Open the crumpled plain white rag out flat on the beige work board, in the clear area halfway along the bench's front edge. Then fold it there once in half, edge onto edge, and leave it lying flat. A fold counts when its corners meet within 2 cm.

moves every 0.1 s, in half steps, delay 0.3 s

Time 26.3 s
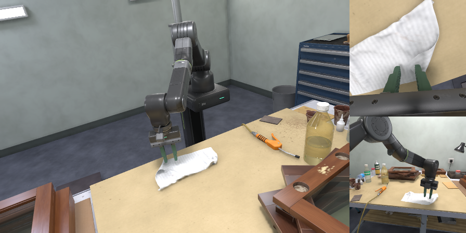C526 R480629431505600500400505494028e510526506

R501504503499500502500
R499512502
R498526504501502503500
R496534503501504503500
R498528504499502502500
R500514504
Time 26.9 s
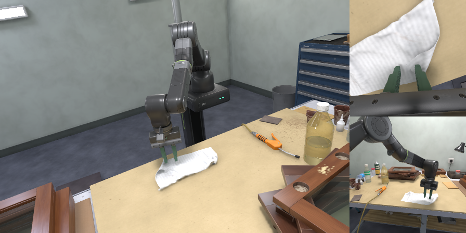C526 R479631431504600500400504494028e510527505

R500504504
R501502503
hold
hold
R487502502500502500490
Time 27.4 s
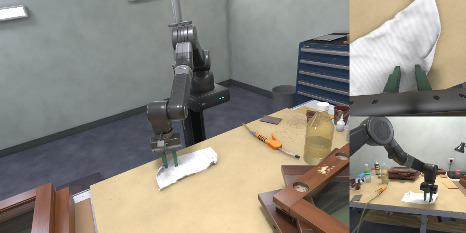C526 R479636431503600500400503495028e509529504

R477502501500502500490
R480502503500500500490
hold
R501502503500500500491
R501502503500500500491
R503502504500500500495
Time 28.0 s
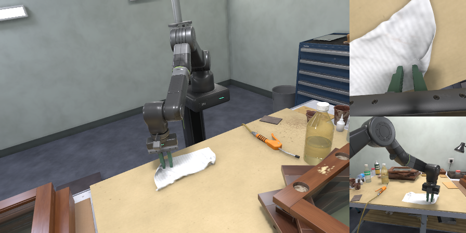C526 R475636431502600500400502496018e508530504

hold
hold
hold
hold
hold
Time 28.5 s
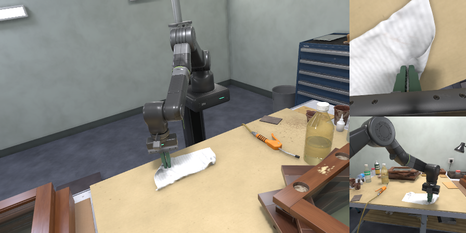C526 R475636431502600500400502496002e508530504

R504480497501510498500
R506458489501520498500
R507434479500530500500
R510424469499536502500
R517424457502542501500
R523434449500544500500
R528446440496544500500
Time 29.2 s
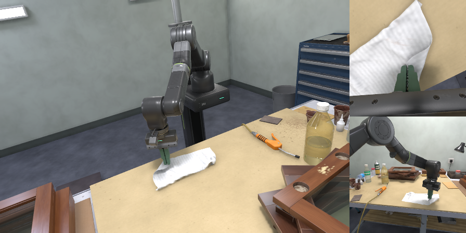C526 R476626428502600500401502513002e509528505

R533456436490544501500
R538472432484544500500
R539488428478542502500
R542504427475542500500
R543520430472542496500
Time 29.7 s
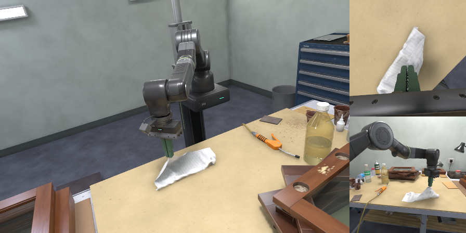C526 R483612412501600495414503551002e514536500

R543532435472542494500
R540540440473542492500
R538542448474538493500
R533542457477534492500
R528538465482528492500
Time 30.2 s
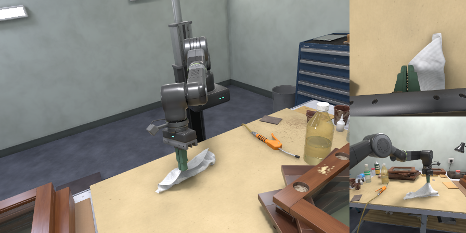C526 R495616393498596473441520578002e521544496

R523536471484522491500
R521532475487520491500
R521530478487518491500
R517524482488514493500
R511516488491510495500
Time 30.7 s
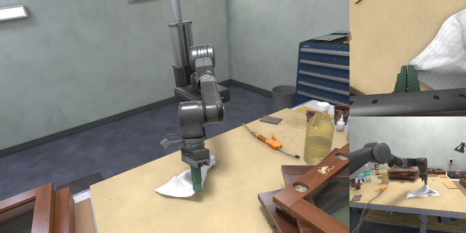C526 R502627382495591458466538586002e525552494

R505506496496506498500
R502500501
hold
hold
hold
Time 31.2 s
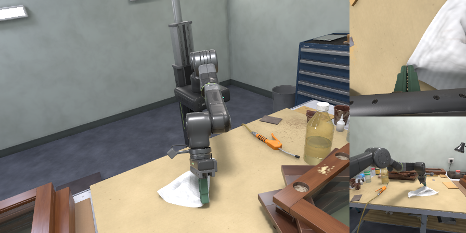C526 R505633378495588452477546586002e527555493

R501496503500500500529
hold
R501498503
hold
hold
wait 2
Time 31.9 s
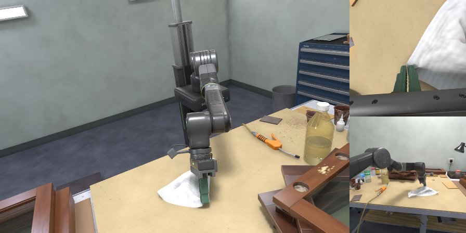C526 R505633378495588452477545586025e527556493

hold
R501494503
R501474503
R501452507500502500500
R498432524506510494500
R494422545513518489500
R489416569521528482500
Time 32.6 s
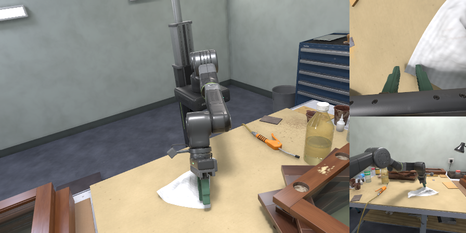C526 R505630378495588452477545586031e527552494

R490416588528536474500
R488416596531540473500
R487418598532542472500
R487418598532542472500
R489420594531540473500
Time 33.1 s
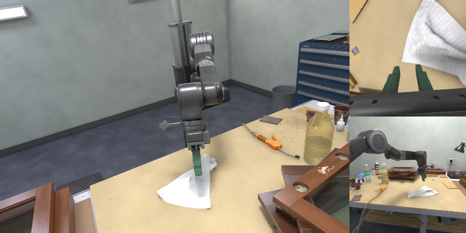C526 R503609394500595468505531595031e524531501

R492438573525530479500
R496462548517518486500
R500484525510508494500
R501494510
hold
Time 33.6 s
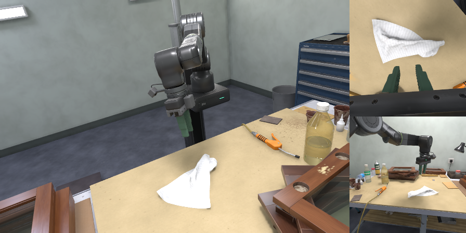C526 R500590416514599490540503592031e518518509

R501498503
hold
R503504506497490501500
R508512511497474501500
R515522518498456504500
R519530520497442505500
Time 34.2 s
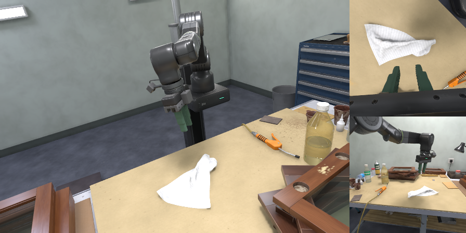C526 R500589417516599493541500591031e518517510

R520532522495434504500
R519532524495434504500
R520532522494434506500
R521534523496434507500
R520534522497434505500
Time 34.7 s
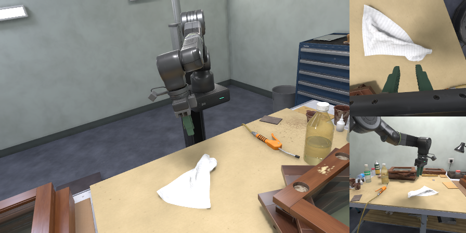C526 R503597422515599497494503600031e521516510

R520534522497434505500
R520532522495434504500
R520532522495434504500
R519532524496434507500
R520534522496434507500
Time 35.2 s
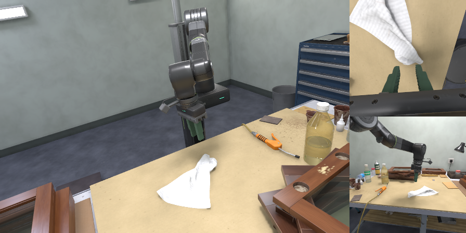C526 R509606427510600501437505578031e525515511

R520532522495434504500
R520532522495434504500
R520532522497434505500
R520532522497436505500
R514524517495452504500
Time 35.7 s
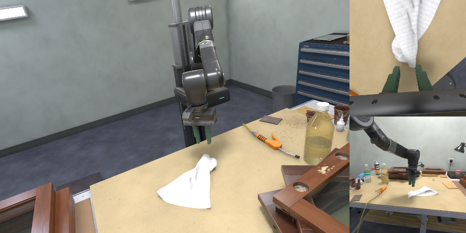C526 R514616433504600502404504526031e529513512

R508512511496472503500
R503504506499488502500
R503500504
hold
hold
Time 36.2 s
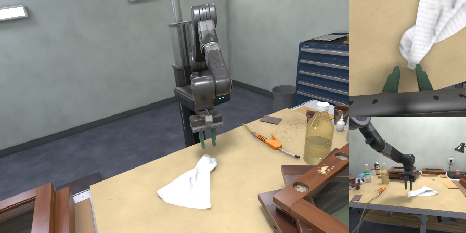C526 R517622436500600500401500483031e532512512

R501508507500486500495
R499518513500468500500
R498528520500452500500
R496536523500444500500
R498544520500452500500
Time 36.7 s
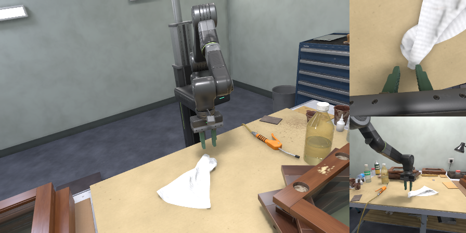C526 R517624437500600500403500475031e532513512

R501544514500468500500
R501534507500484500500
R500522504
hold
hold
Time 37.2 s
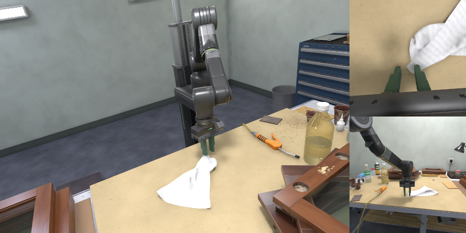C526 R517635441500600500420500440026e532516510

hold
hold
R491502495500502500475
R482502490
R486502492
hold
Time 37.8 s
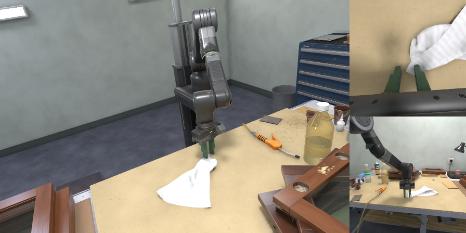C526 R516636441500600500420500440025e531517509

hold
R508484502500506500500
R518464501500512500500
R532442495500518500500
R546434491500522500500
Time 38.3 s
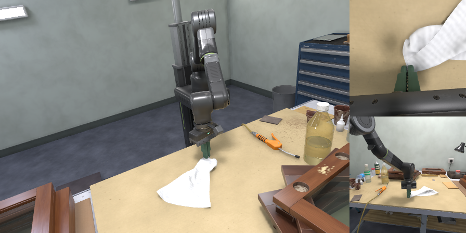C526 R515636439500600500419500441002e531517509

R561442484500526500500
R570458477500526500500
R575484475500526500500
R578506474500526500500
R574524477498526499500
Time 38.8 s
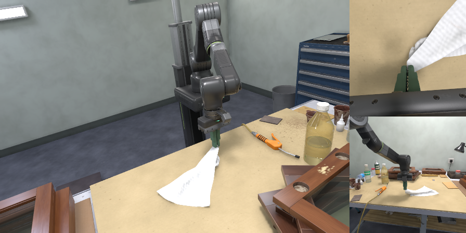C526 R528622436500600500409500459002e538512513

R569530478498524499500
R561530481501520498500
R554528480501518498500
R549526481498516499500
R545522484498514499500
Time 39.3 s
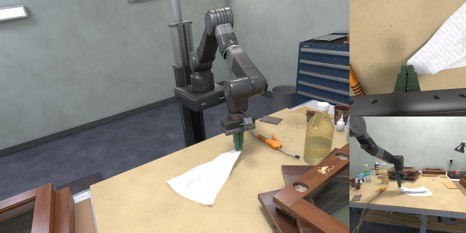C526 R547627429500600501402500480002e548521508

R535518487500512500500
R524512490500508500500
hold
R504498502498502499500
R499498502
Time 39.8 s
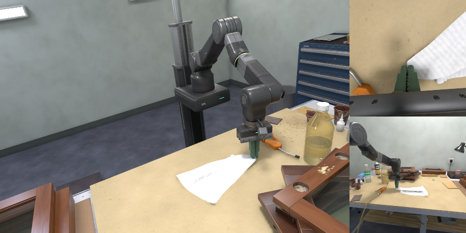C526 R558633424500600501400500492002e554529505

hold
hold
hold
hold
R499498502
hold
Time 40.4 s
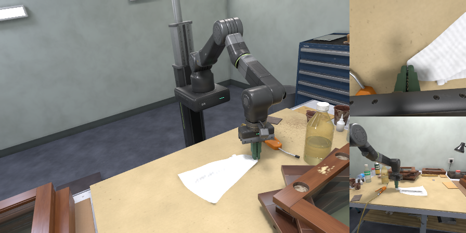C526 R558633424500600500400500493002e554529505

hold
hold
R502498501500500500524
hold
R499498502
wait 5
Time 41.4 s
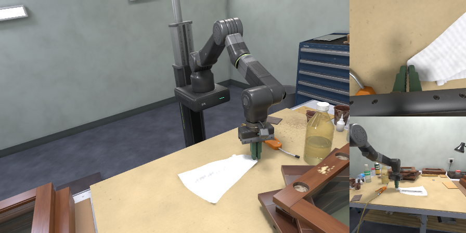C526 R558633424500600500400500493025e554529505

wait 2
R501490503
R501472503
R494460503500508500500
R482456508500520500500
R471468511500538500500
R471484511500554500500
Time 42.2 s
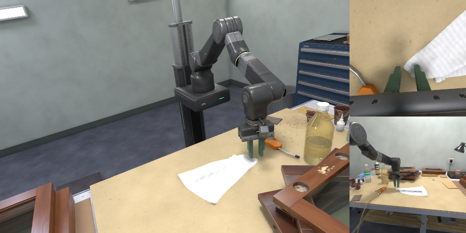C526 R557629424500600500400500495026e553527506

R469498510500562500500
R464502512500564500500
R461502513499566502500
R462504516500566500500
R462504516500566500500
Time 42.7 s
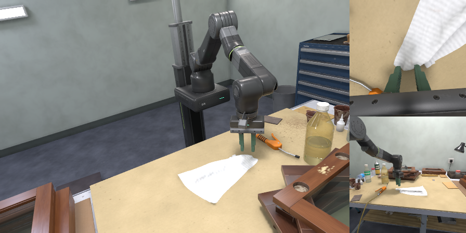C526 R549625427501600500409500542026e548521508

R460504515500566500500
R464502512500566500500
R468502512500566500500
R471508511500558500500
R471520511500546500500
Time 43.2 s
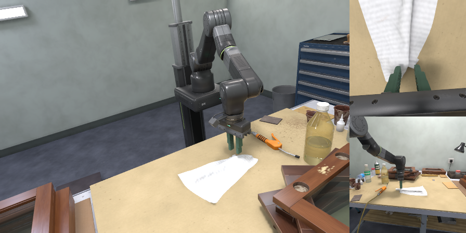C526 R538627430500600500451500587026e543519509

R476532510500530500500
R490540506
R498536504
R501524503
R501510503
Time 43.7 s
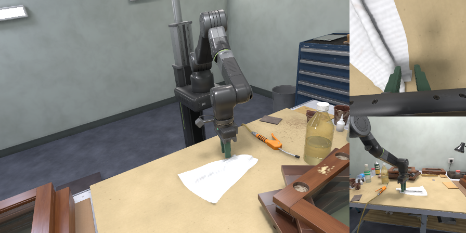C526 R532633432501600500485500599026e540521507

R501502503
hold
hold
R503502490502500501474
R504502480
R504502484
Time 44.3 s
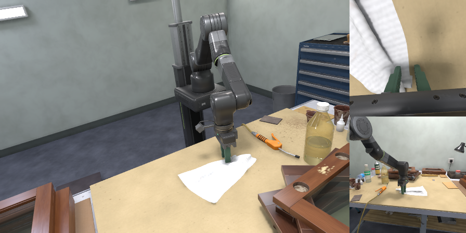C526 R532636432501600500485501599026e540522506

hold
hold
hold
hold
hold
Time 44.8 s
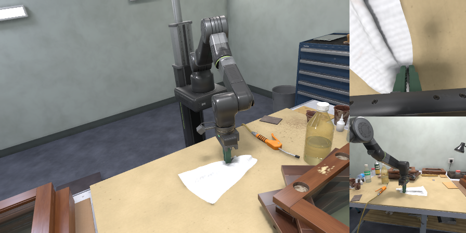C526 R533636428500600500485500599002e540525505

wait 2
R500490509500496500500
R497474514500490500500
R494450519500480500500
R489432528500472500500
R484430541500470500500
R479444550500470500500
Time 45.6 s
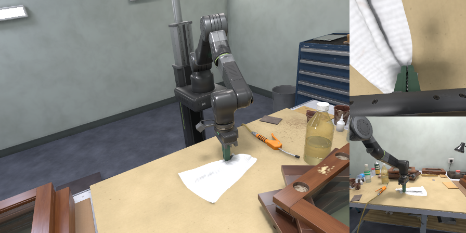C526 R532631431500600500477500597002e540520507

R477480558500470500500
R478514561502468501500
R481536556502470501500
R482544545500474500500
R485542535500480500500
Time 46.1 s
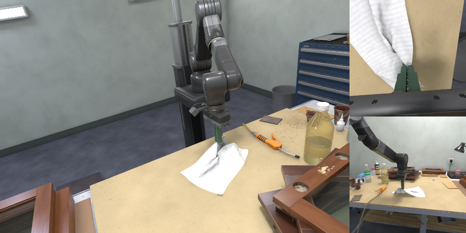C526 R526622444500600500450500587002e536507517

R487534527500484500500
R491524520499490502500
R495514513499494502500
R499504506
hold
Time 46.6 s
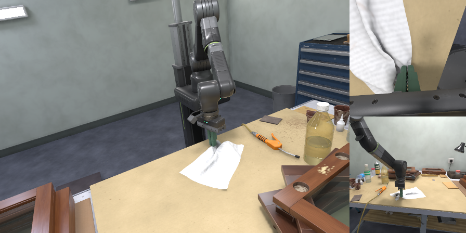C526 R522633452500600500436500577002e535508516

hold
R501498503500500500524
hold
hold
hold
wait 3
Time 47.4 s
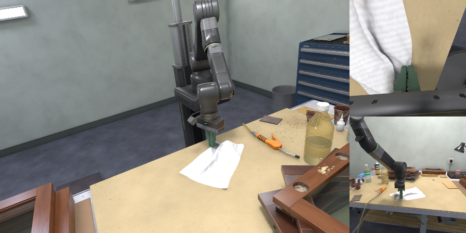C526 R522633453500600500435500576020e535508516

hold
R502488501
R502472501
R509454500500494500500
R522440498500486500500
R535446494500470500500
R543466492500450500500
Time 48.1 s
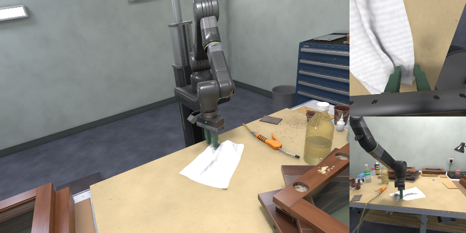C526 R522630453500600500435500576026e535505518

R550484488500438500500
R556488490500434500500
R560488490500434500500
R561486488500434500500
R561486488500434500500
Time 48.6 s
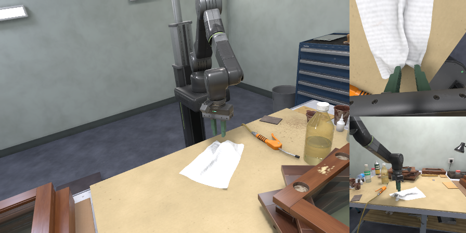C526 R533620450500600500410500544026e541502522

R561486488501434498500
R551488489501444498500
R535492494500462500500
R519496499498480499500
R506498501
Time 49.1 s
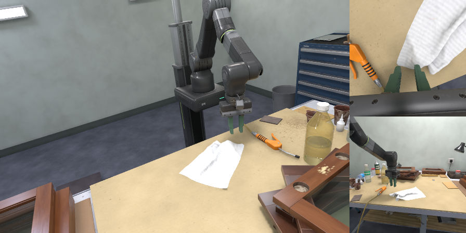C526 R549617447500600501401500484026e549504522

hold
hold
R500514509500496500503
R501534519500492500500
R500560530500486500500
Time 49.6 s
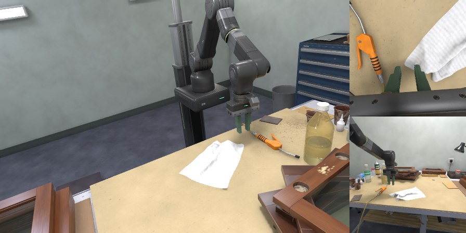C526 R553616446500600500404500471026e550504522

R500578534500484500500
R500572525500490500500
R500552512
R500530504
R500516504
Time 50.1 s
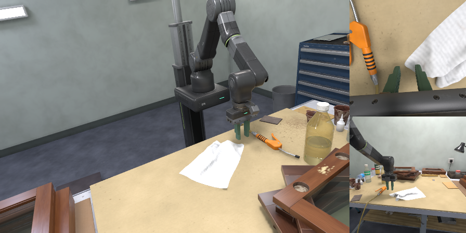C526 R553630452500600501408500461029e552508518

R501506503
hold
hold
hold
R488502498500500500471
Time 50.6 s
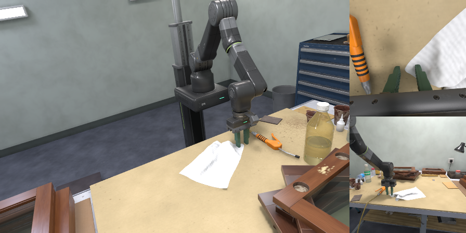C526 R553636453500600500408500461029e552511517

R477502492
R481502494
hold
hold
hold
hold
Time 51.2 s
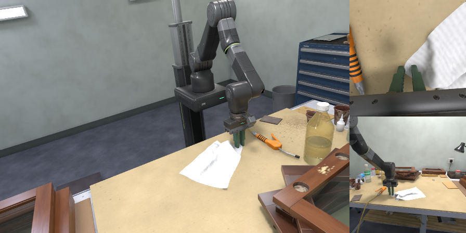C526 R549636451500600500408500461002e550511516

hold
R500488500
R496472498500502500500
R492448493500506500500
R490432490500510500500
R490424485500510500500
R490428481500510500500
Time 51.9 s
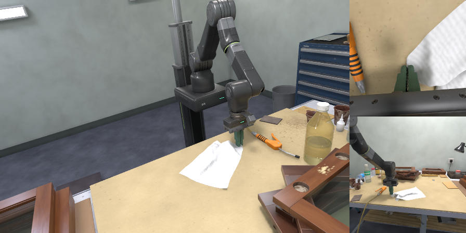C526 R549633451500600500407500462002e549509518

R488432475500510500500
R488436473500510500500
R487436470500510500500
R488440473500510500500
R490456481
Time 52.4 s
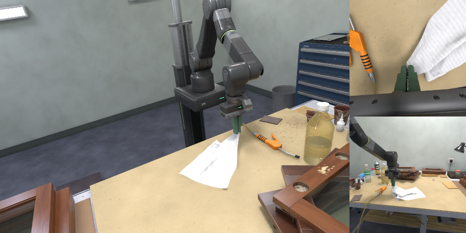C526 R546614445500600500404500471002e546503522

R495474488500504500500
hold
R502496501
R501498503
hold
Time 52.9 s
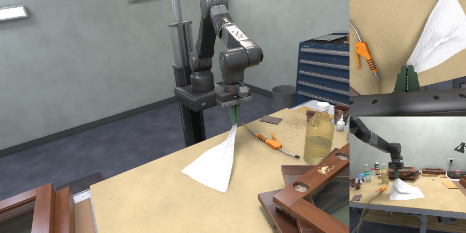C526 R543603439500600500403500477002e544503522

hold
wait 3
R512504500500502500500
R525514496500506500500
R542526489500510500500
R554536484498514499500
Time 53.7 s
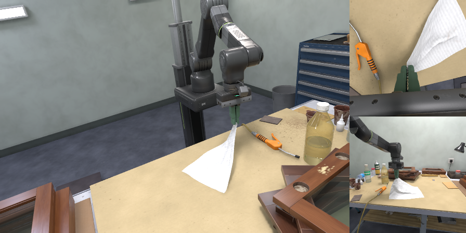C526 R544603439500600501403500478002e545503522

R559546484498516499500
R556550485497516501500
R550556488500516500500
R545560488500514500500
R537558491500514500500
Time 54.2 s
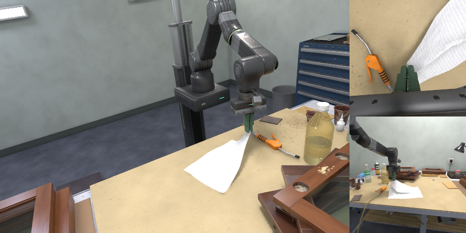C526 R558614435500600500401500490002e552511516

R529554493498514499500
R521546495498510499500
R515540497500508500500
R509528500500506500500
R504516500
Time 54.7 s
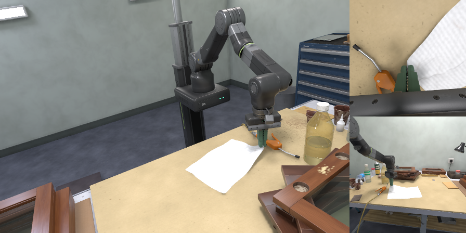C526 R567629432500600500400500502002e559522511

R502506501500502500500
hold
hold
hold
R499498502498500499520
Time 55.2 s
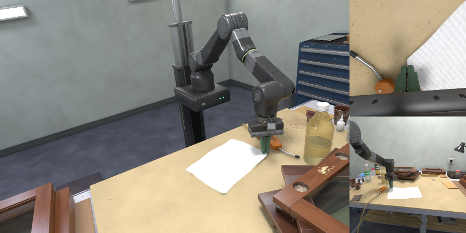C526 R569634431500600500400500505002e560525509

hold
R498498504500500500500
hold
R501498503
hold
hold
